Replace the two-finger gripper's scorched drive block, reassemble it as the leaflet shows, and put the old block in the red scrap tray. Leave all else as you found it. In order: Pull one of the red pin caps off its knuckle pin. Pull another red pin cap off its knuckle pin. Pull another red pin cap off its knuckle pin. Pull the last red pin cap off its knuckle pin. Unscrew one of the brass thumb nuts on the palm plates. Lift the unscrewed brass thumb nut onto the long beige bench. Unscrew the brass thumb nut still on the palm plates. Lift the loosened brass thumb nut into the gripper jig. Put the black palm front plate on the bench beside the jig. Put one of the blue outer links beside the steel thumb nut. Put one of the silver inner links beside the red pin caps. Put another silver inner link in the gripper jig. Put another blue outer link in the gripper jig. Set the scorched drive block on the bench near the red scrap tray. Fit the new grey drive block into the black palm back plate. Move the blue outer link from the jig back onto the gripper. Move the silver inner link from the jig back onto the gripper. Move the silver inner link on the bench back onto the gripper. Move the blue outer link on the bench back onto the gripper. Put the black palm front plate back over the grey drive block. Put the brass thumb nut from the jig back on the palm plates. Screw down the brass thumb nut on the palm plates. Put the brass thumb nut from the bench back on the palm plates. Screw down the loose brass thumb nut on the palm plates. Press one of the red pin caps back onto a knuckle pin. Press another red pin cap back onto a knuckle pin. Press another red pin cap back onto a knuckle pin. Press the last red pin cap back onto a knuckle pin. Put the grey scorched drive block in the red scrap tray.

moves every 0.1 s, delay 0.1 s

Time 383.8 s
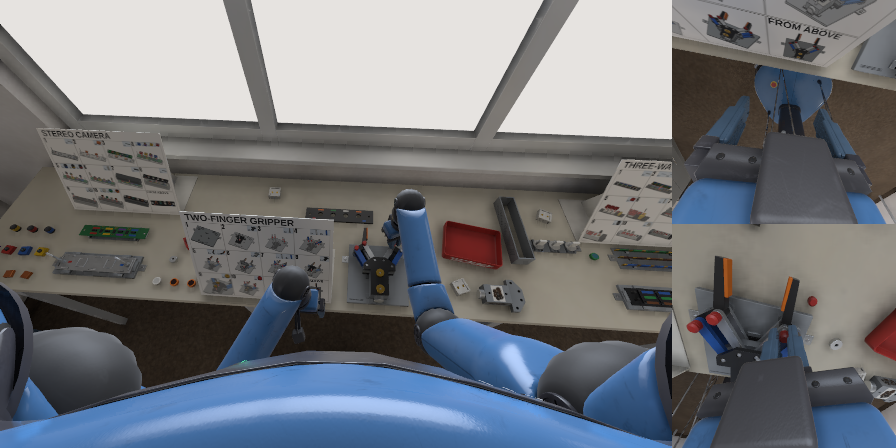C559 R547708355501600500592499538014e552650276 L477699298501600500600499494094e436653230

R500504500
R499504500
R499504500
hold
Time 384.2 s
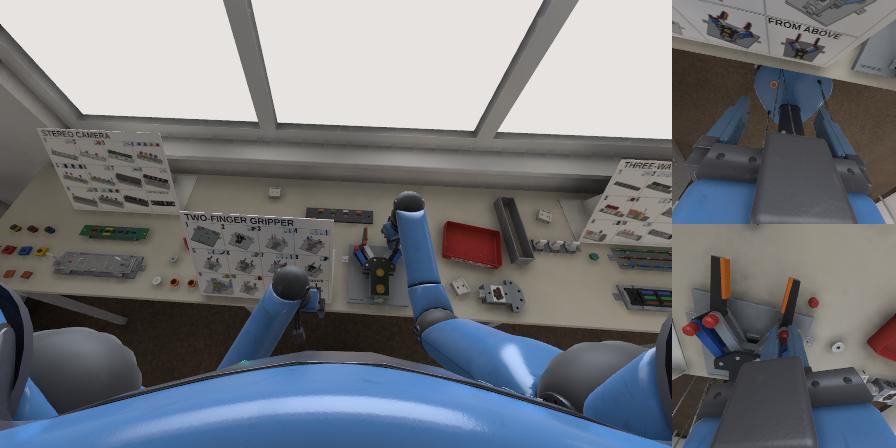C559 R547710355501600500593499538014e552650276 L477699298501600500600499494094e436653230

hold
hold
R500500501
hold
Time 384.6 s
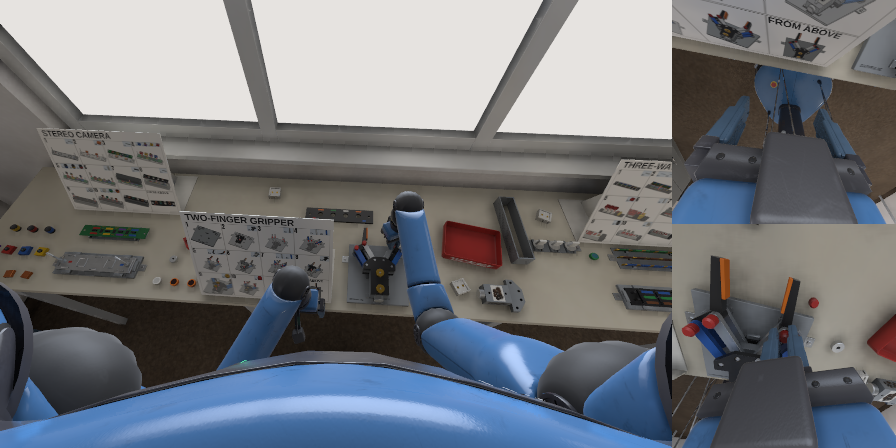C559 R547710356501600500592499538014e552650276 L477699298501600500600499494094e436653230

hold
hold
R500500500
hold
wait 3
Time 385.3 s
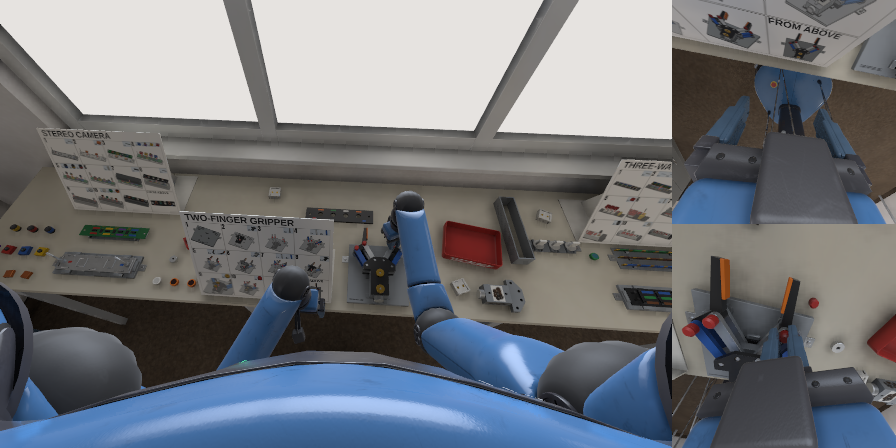C559 R547710356501600500592499538014e552650276 L477699298501600500600499494094e436653230

R500500500500500500515
R500501499500500500512
R500501499501500500500
hold
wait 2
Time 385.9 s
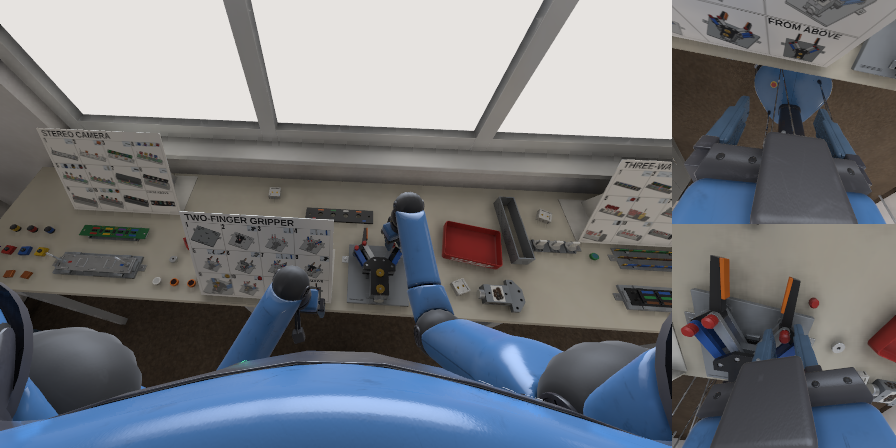C559 R547710355501600501592499538026e552650275 L477699298501600500600499494094e436653230

hold
hold
R500492499
R500485500500501500500
R502484502500503500500
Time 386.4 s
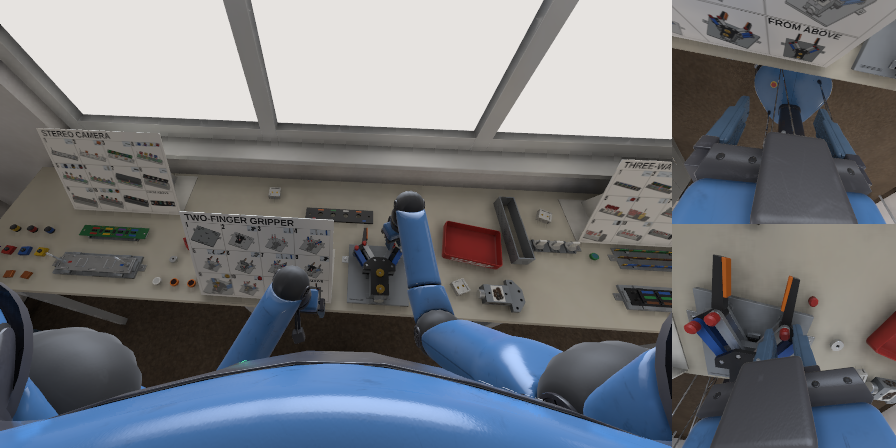C559 R547708355501600501593499538026e552650275 L477699298501600500600499494094e436653230

R504487504500506500500
R508490507500510500500
R511492511500513500500
R514496513499515500500
